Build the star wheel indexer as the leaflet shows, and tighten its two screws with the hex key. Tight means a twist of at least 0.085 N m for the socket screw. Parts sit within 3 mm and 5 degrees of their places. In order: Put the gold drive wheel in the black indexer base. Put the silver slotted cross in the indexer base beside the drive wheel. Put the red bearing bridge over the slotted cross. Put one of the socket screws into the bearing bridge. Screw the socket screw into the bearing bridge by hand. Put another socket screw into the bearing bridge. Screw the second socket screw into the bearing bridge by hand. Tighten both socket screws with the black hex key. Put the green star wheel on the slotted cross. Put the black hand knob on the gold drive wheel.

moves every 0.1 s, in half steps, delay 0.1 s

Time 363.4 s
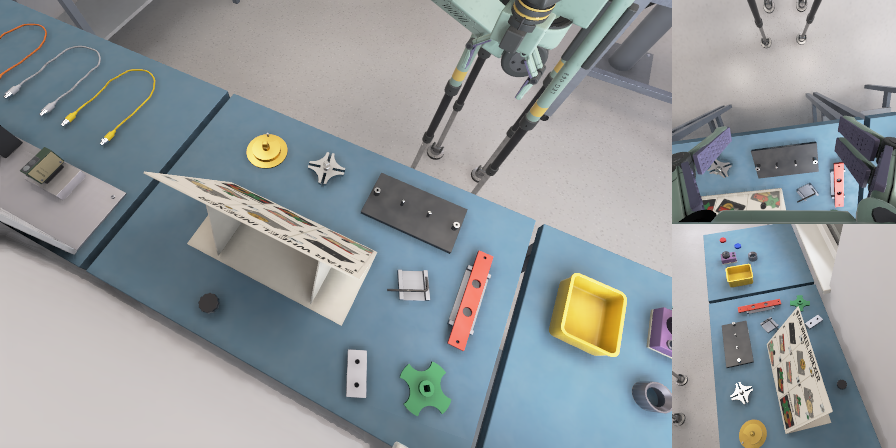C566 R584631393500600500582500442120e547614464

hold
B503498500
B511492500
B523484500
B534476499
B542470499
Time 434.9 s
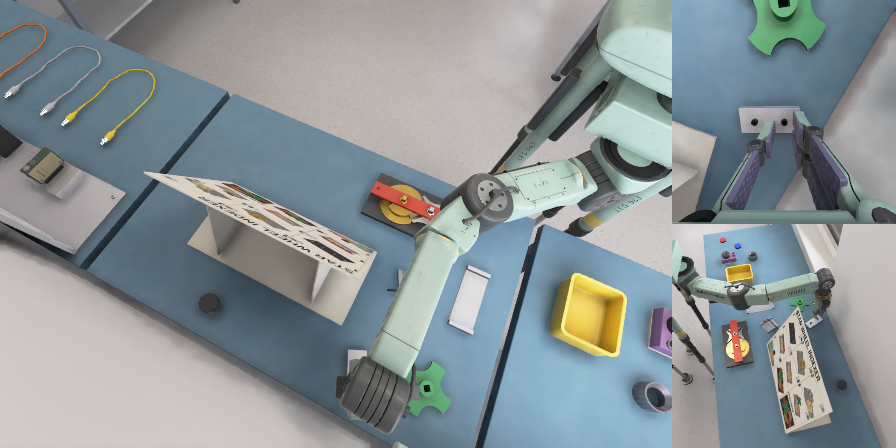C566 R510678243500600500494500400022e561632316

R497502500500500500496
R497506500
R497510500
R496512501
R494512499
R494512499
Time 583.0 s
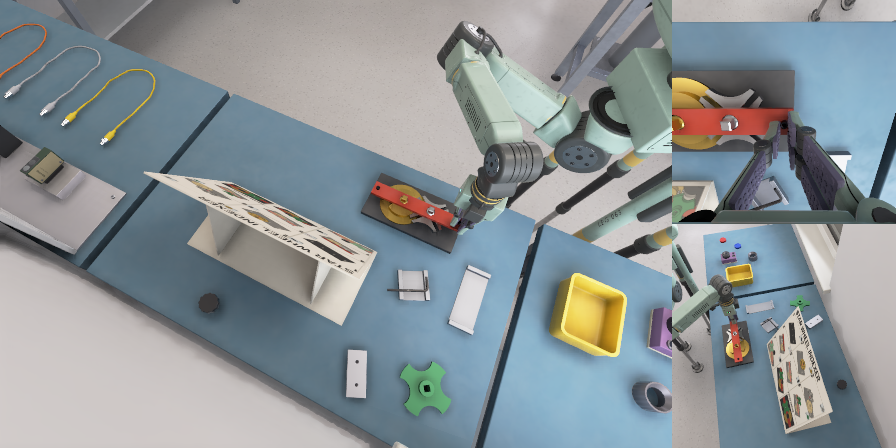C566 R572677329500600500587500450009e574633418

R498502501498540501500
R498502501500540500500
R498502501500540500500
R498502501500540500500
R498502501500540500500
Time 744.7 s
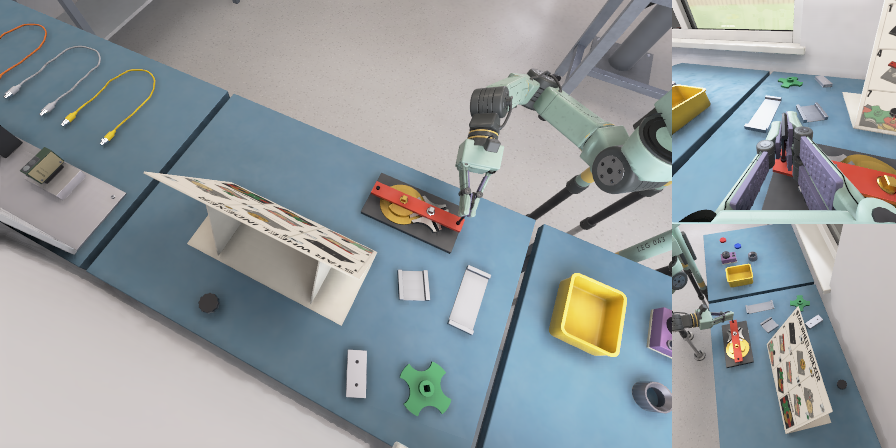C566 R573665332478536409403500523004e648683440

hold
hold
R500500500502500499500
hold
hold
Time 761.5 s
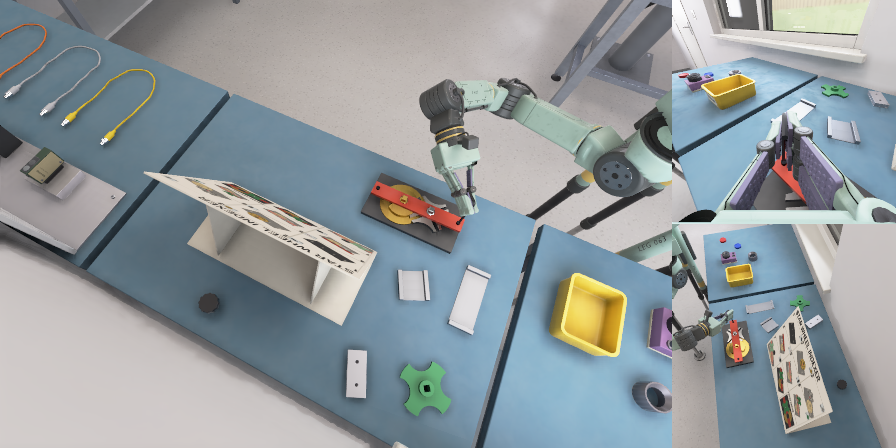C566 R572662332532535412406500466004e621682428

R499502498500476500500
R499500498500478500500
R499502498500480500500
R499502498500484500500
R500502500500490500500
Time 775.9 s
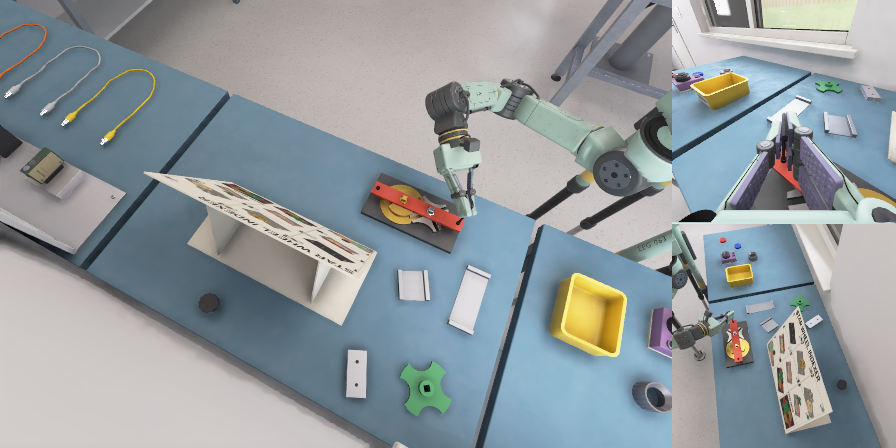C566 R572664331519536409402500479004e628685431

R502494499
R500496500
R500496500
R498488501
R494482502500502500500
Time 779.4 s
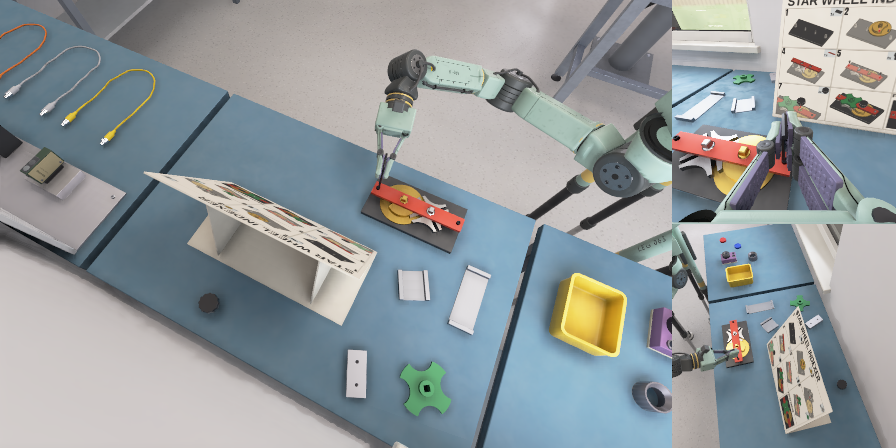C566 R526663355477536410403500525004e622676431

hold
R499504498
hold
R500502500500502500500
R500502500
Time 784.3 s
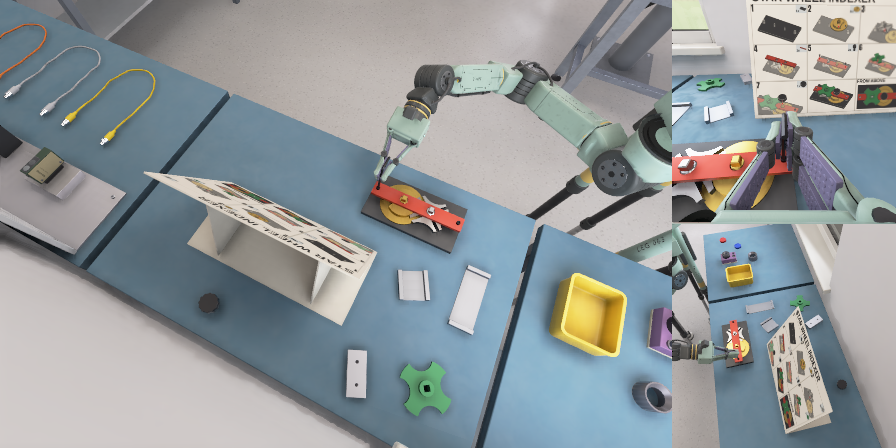C566 R526665355449536422416499554004e635674438

R500504497499508498500
R500504497499508498500
R500504497502508499500
R500504497502508499500
R500504497499508498500
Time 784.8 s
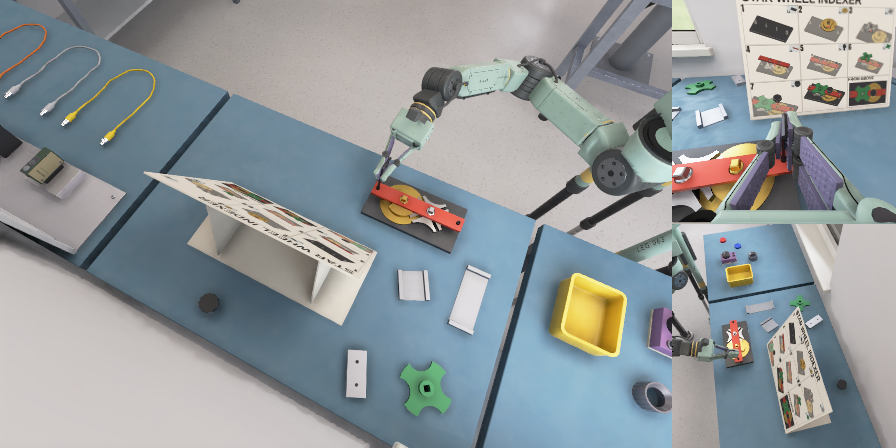C566 R527665355444536426420499560004e638671440

R500504497499508498500
R500504497500508497500
R502504496502508499500
R502504496500508500500
hold
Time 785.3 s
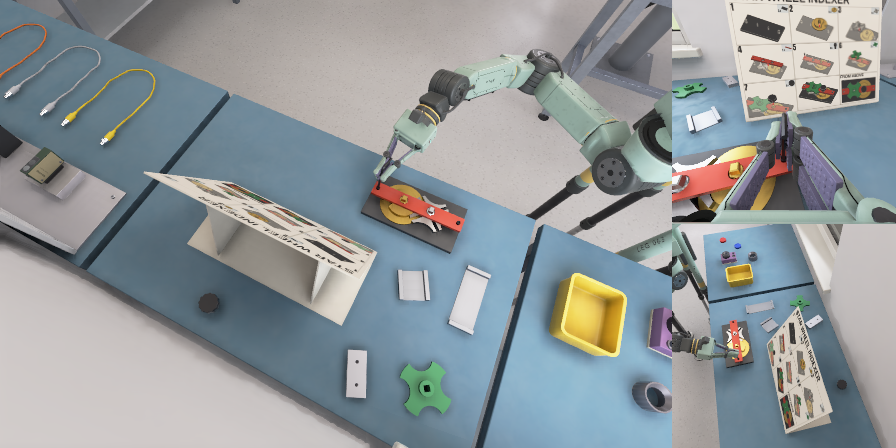C566 R527665355438536431425499566004e641668441

hold
hold
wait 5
R502504496500502497500
R502504496500504497500
R503504497499506498500
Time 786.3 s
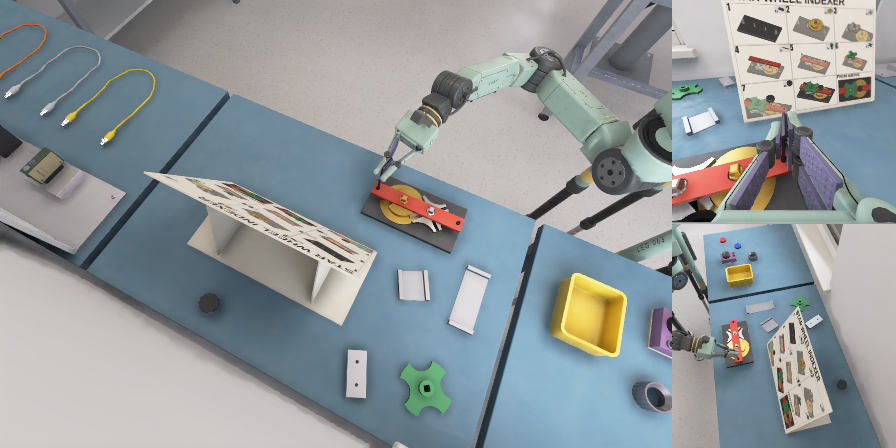C566 R527665355436536433427499569004e641666441

R502504499499508498500
R502504499500508497500
R500504497500508497500
R502504499500508497500
R503504497500506497500
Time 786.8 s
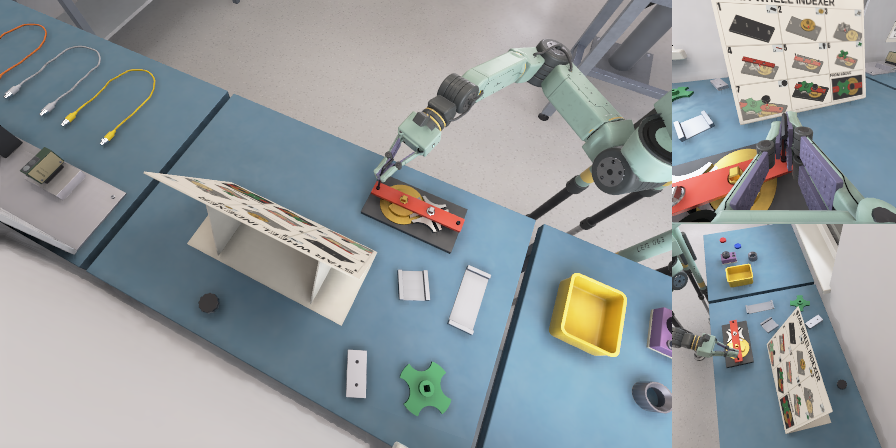C566 R527665355431536437432499574004e644661442

R503504497500506497500
R502504496500508497500
R500504497500508497500
R502504499499508498500
R502504499499508498500
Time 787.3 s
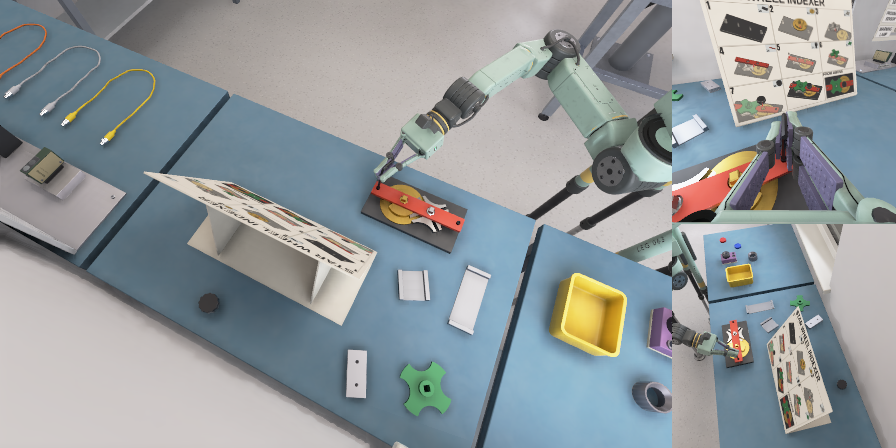C566 R527665355426536443438499579004e645655443

R502504499500508497500
R500504497500508497500
R500504497500508497500
R500504497500508497500
R502504499499508498500
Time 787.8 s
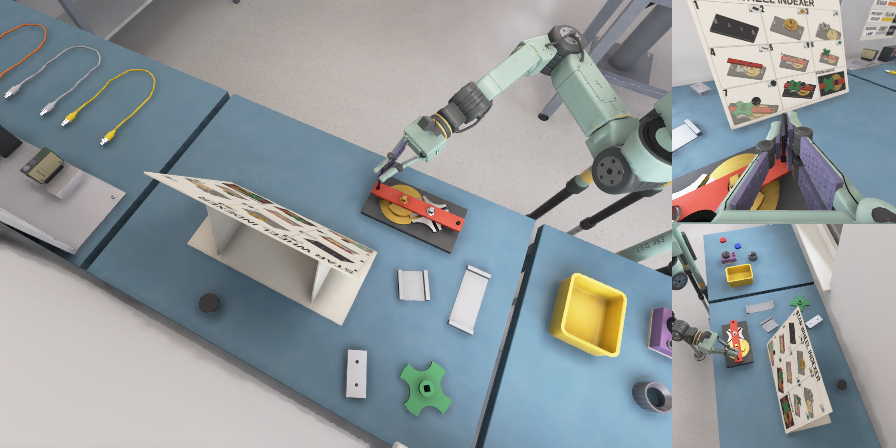C566 R527665355423536448444499583004e645652443

R502504499499508498500
R502504499499506498500e497498500
R502504499500506497500
R502504499500508497500
R502504499500508497500
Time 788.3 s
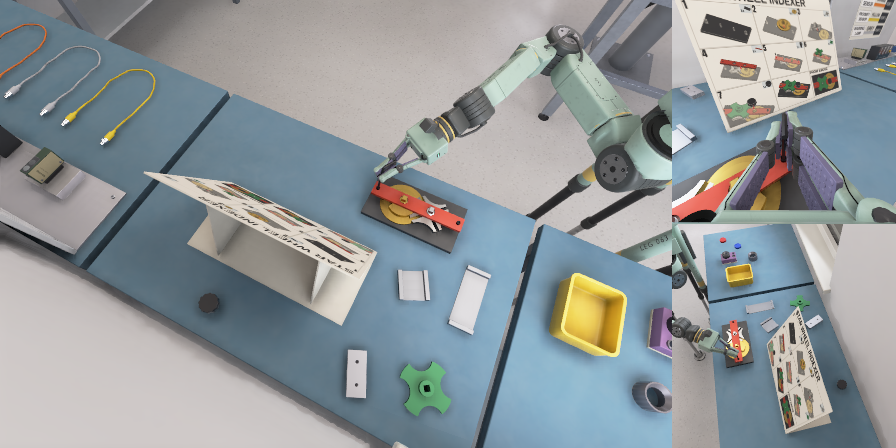C566 R527665355419536454450499586004e644654443

R502504499500508497500
R502506499499508498500
R502504499499508498500
R500504497500508497500
R500504497500508497500
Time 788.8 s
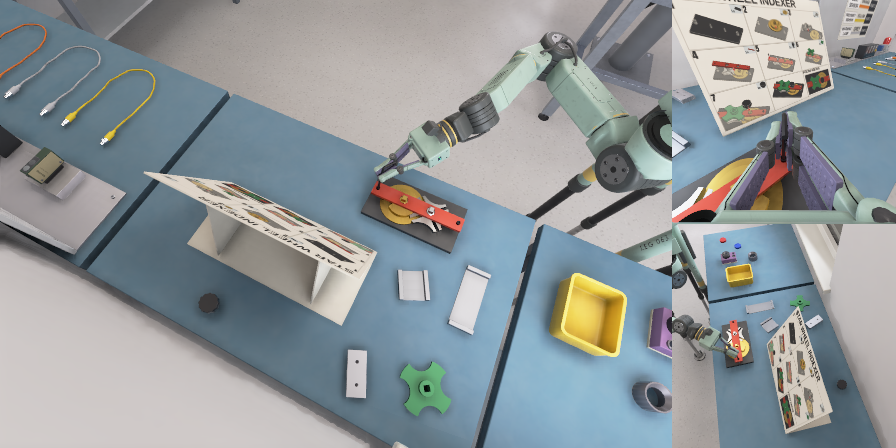C566 R527665355416536460457499590004e642658442

R500504497500506497500
hold
hold
hold
hold
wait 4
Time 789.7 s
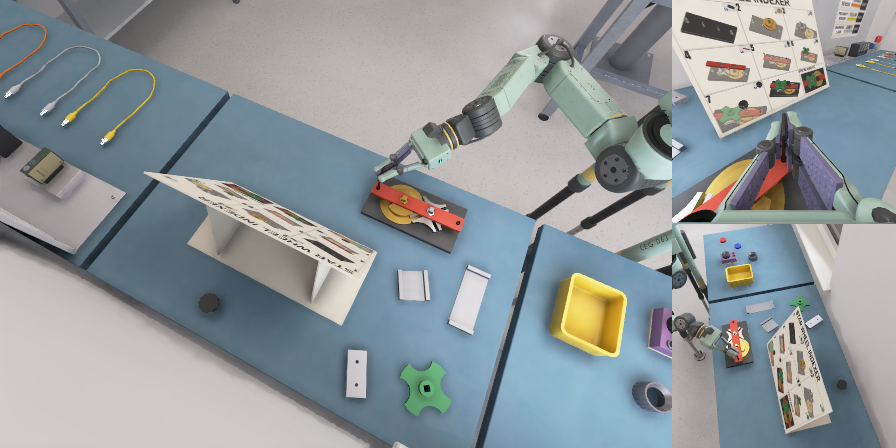C566 R527665355414536463460499592004e641659442

hold
hold
hold
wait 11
R502504499497496497500
R500504500497492497500
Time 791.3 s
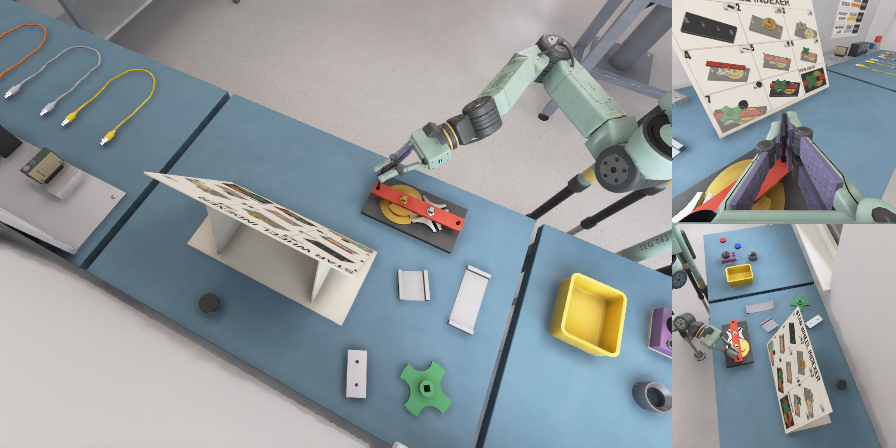C566 R527665355415536462459499591004e642658442

R500502500497488497500
R502500499499488498500
R502496499500490500500
R502490499499490498500
R502488499499484498500
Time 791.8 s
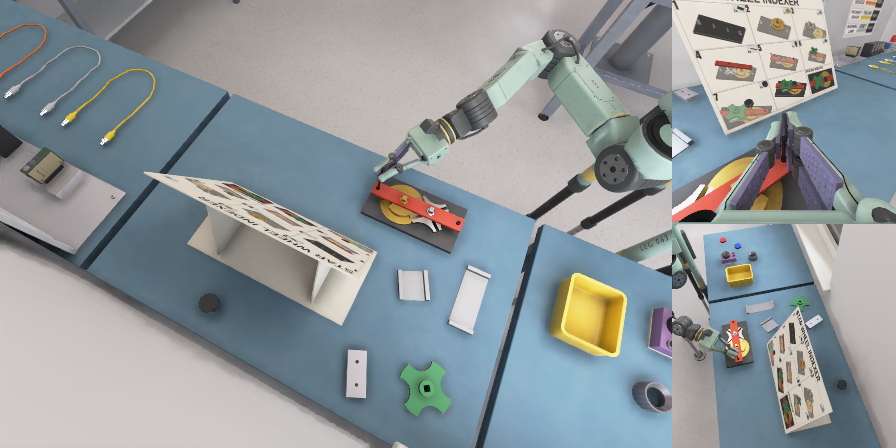C566 R527665355419536454451500587004e644654443

R502490499500478500500
R498494504500476500500
R495496504500474500500
R496498501500474500500
R499500498498474501500
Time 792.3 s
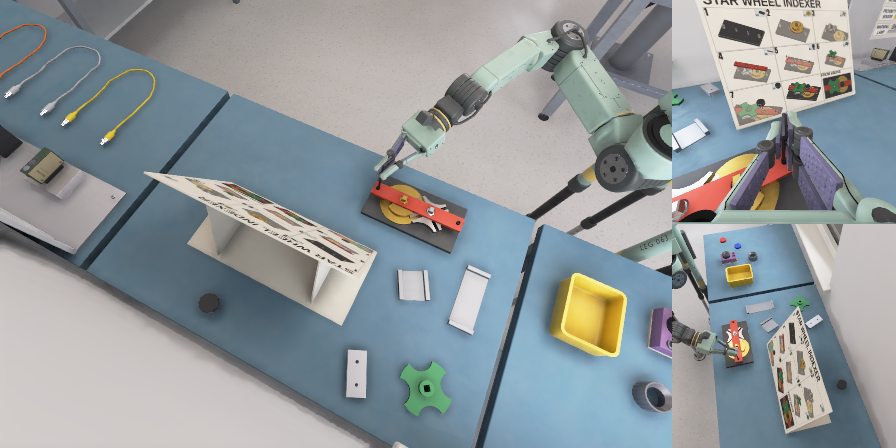C566 R527663355430537439434501575004e644655442

R500500500498474501500
R498500501500474500500
R498500501500476500500
R497500500500476500500
R497500500500474500500
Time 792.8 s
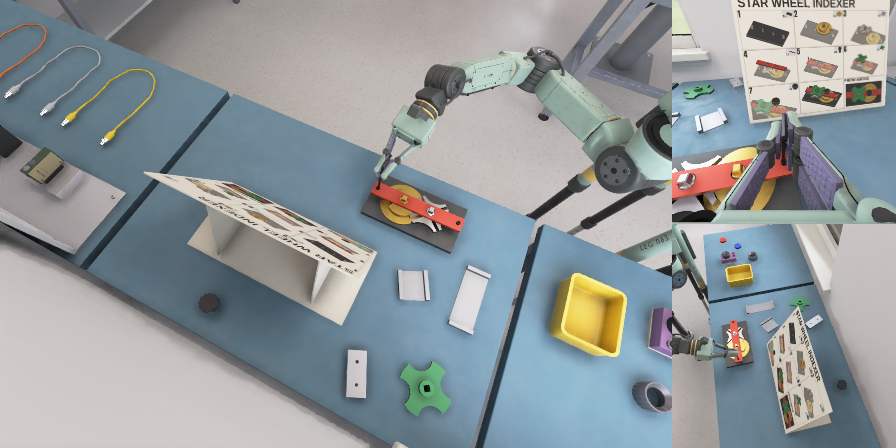C566 R526663355446536424418501558004e636669439

R498500501500474500500
R500500500500476500500
R499500498500476500500
R497500500498476501500
R497502500500474500500
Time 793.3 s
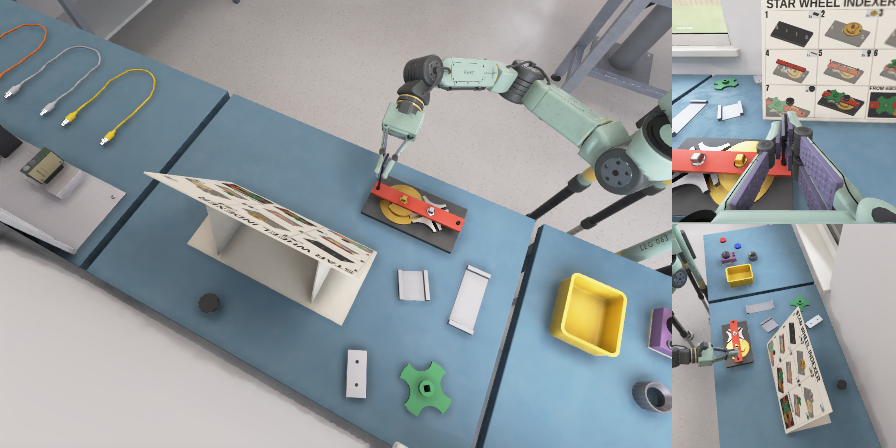C566 R526662355466536413407501537004e627673434

R497502500500474500500
R497500500500474500500
R497502500500476500500
R497502500500476500500
R499502498500478500500
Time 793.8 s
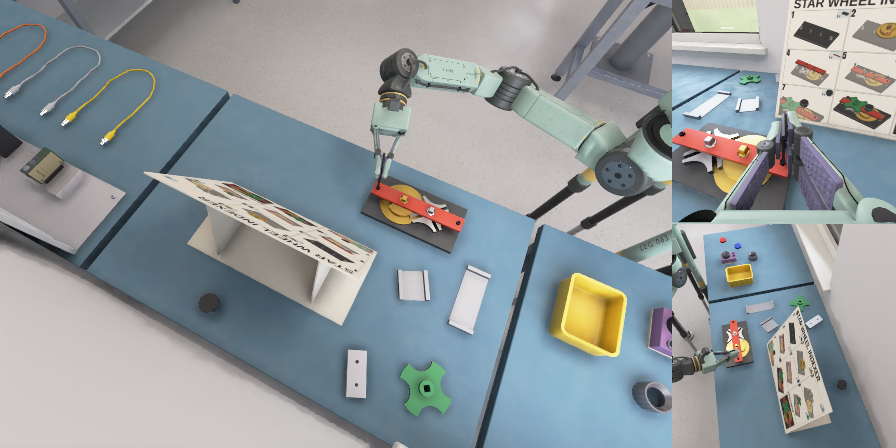C566 R525663355487535407401501514004e616672427

R499502498500480500500
R500502500500484500500
R498502501500488500500
R500500500
hold
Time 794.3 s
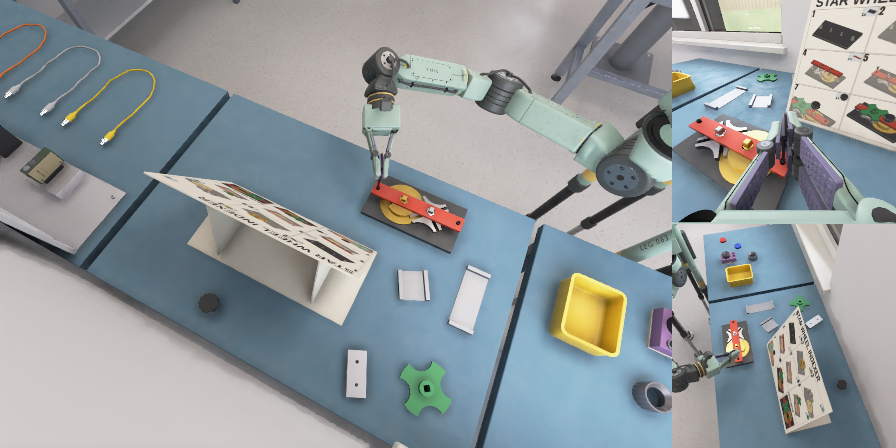C566 R525663356501535406400501499004e610670423

hold
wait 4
R500502500
R500504500
R501504502
hold
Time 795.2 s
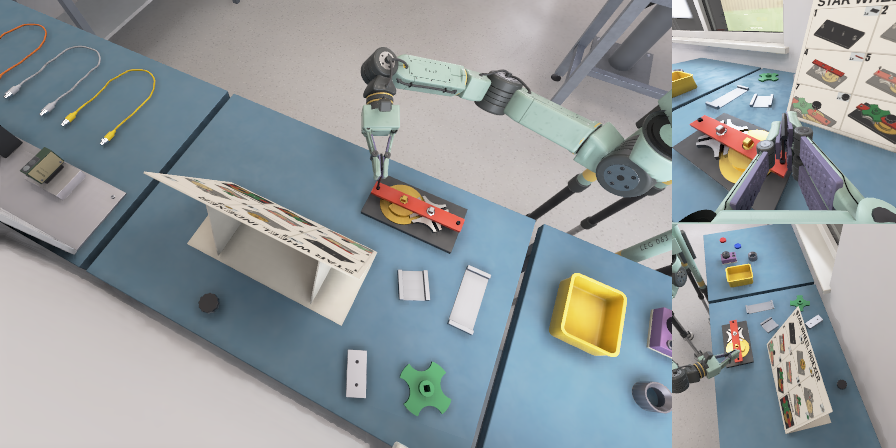C566 R525664356501535406400501499004e610670423

R503502500
hold
hold
R500500500500502500500
R500502500
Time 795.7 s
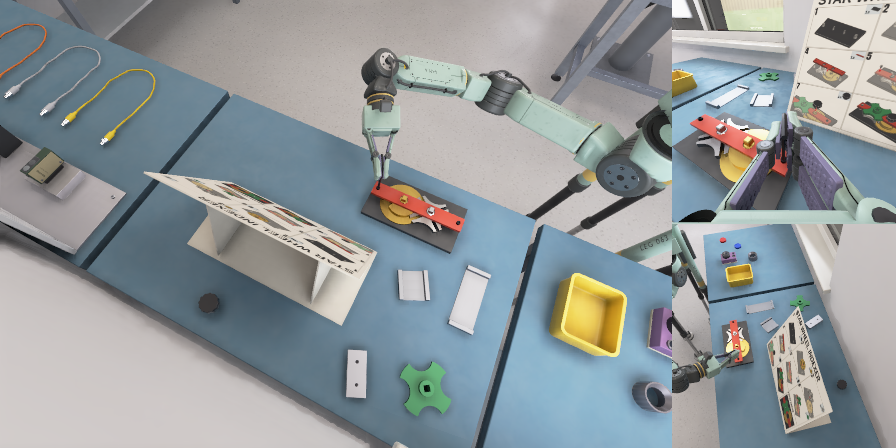C566 R526664356501535406400501499004e611671423

hold
hold
R500502500
hold
R500502500
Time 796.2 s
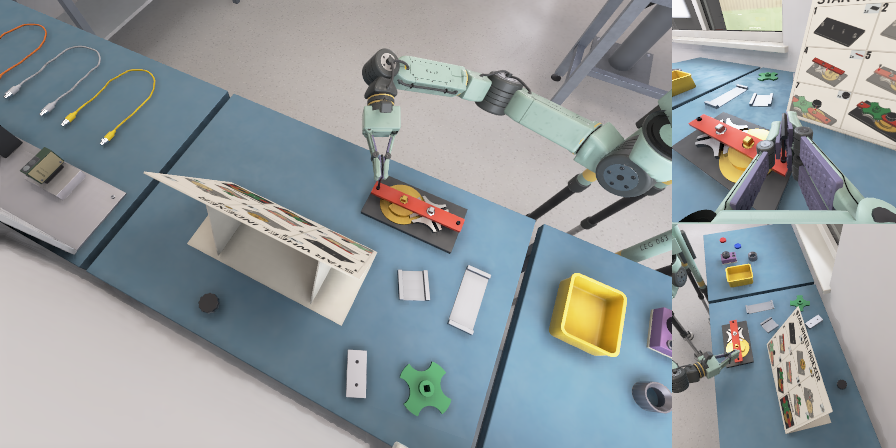C566 R526665356500535406400501500004e611671423

R500502500500502500500
hold
R500502500
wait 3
R500504500
R500504500502502499500
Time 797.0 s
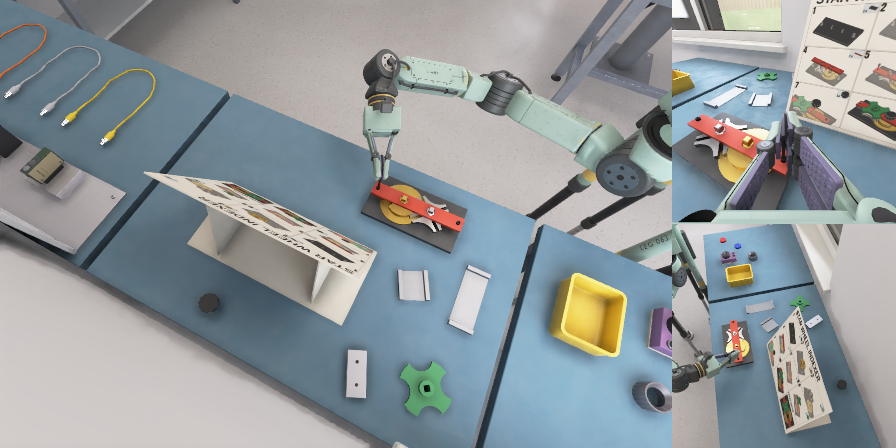C566 R526665356499535406400501501004e612672424

hold
hold
hold
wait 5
R500504500500502500500
R500504500500506500500
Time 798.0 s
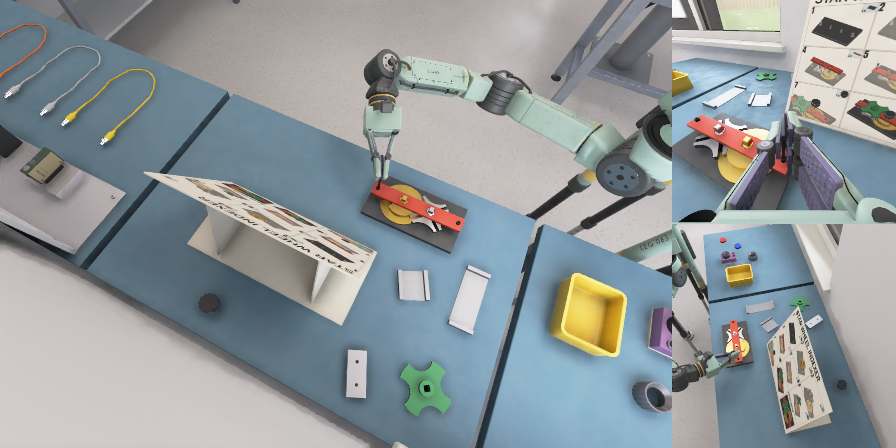C566 R526665356498535406400501503004e612672424

R500504500502510499500
R500504500502510499500
R500504500502508499500
R500504500502508499500
R500504500502510499500
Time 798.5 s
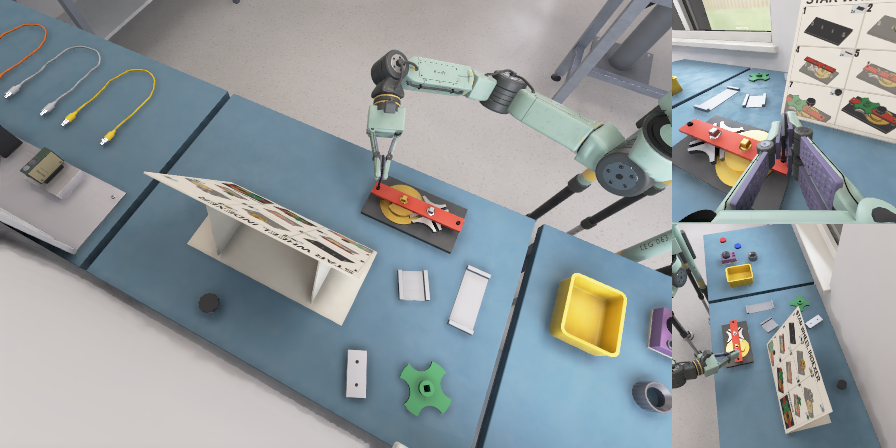C566 R526665356490535407401501511004e616673427

R500504500500510500500
R500504500500508500500
R500504500502508499500
R500504500502510499500
R500504500502510499500
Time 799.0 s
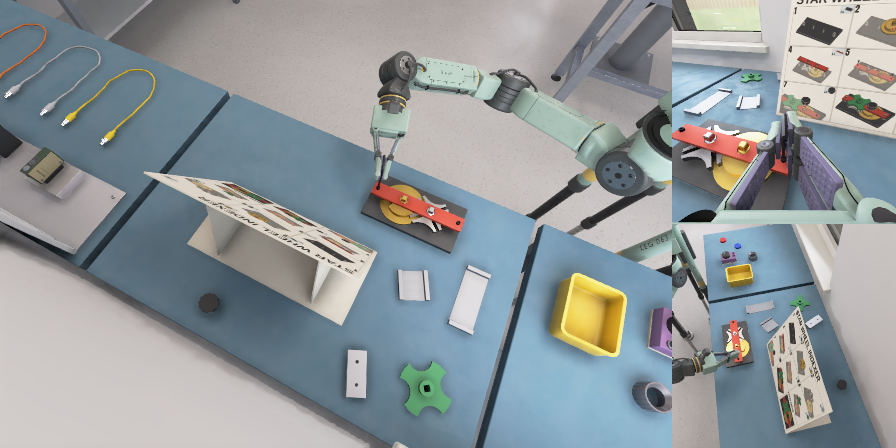C566 R526665356482535408402500519004e620675429

R500504500502510499500e517496512
R499504498502510499500
R499504498502510499500
R500504500500510500500
R500504500500508500500
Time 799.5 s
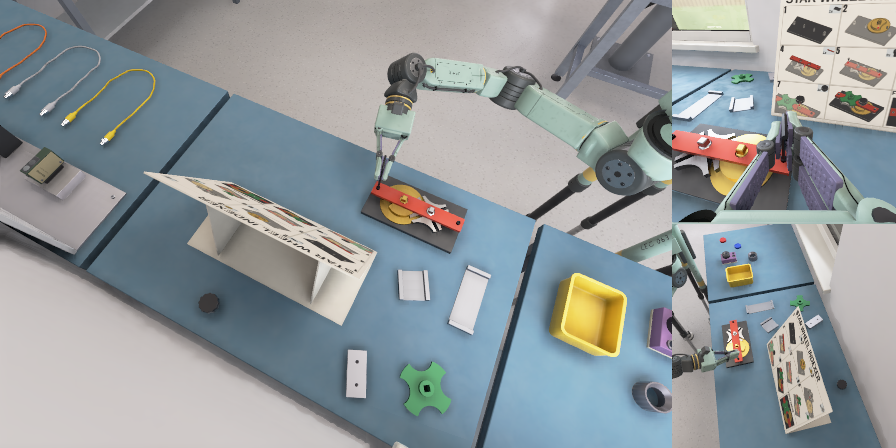C566 R526665356474535410404500528004e624675432

R500506500502508499500
R499506498500510497500
R499506498502510499500
R500506500502510499500
R500506500500510500500
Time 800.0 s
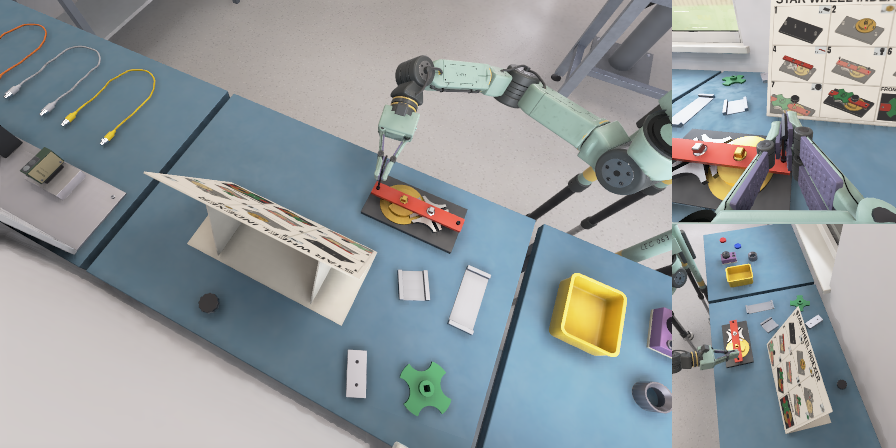C566 R526665356467536413407500536004e628675434

R500506500499510498500
R499506498502508499500
R499506498502508499500
R500504497502510499500
R499504498500510497500
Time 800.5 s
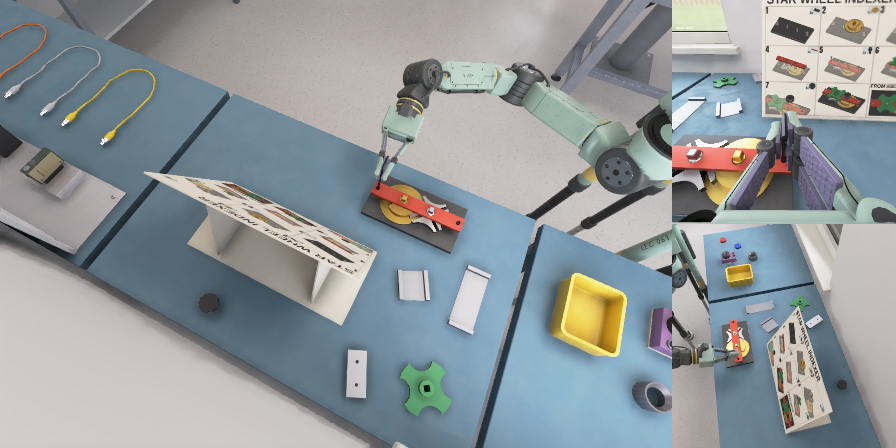C566 R526665356459535416410500543004e631674436

R499504498500510497500
R500504497502510499500
R500506497500510500500
hold
R499506498500504497500
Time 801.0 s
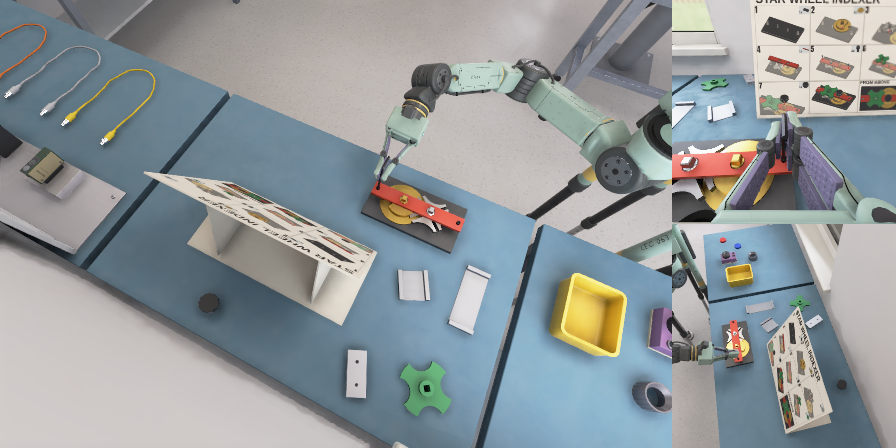C566 R526665355453535419413500550004e634673437

R500506497500504497500
hold
R500506497500504500500
hold
R500506497500506497500
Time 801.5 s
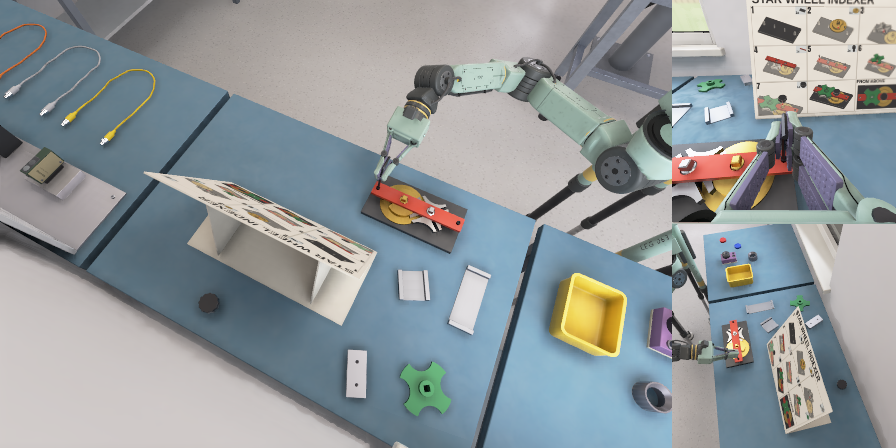C566 R527665355451535421415500553004e636673438

R499506498500508497500
R500506497500510497500
R500504497500510497500
hold
hold
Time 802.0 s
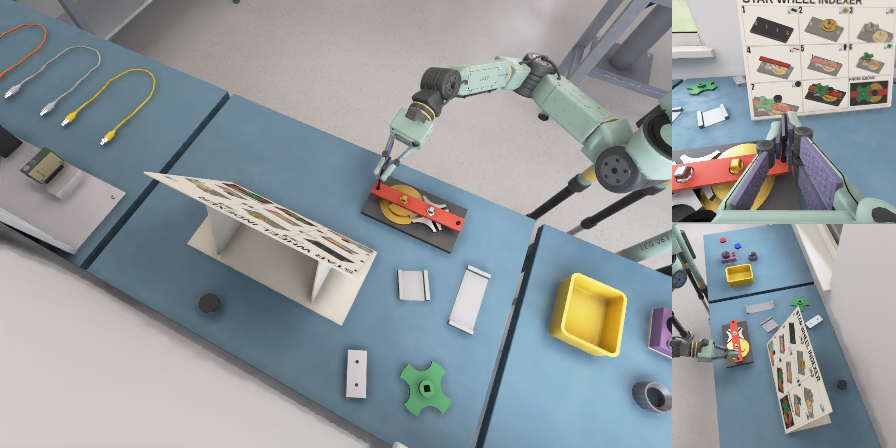C566 R527665355445536424419500559004e638670439

hold
hold
hold
hold
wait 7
R500506497500502500500
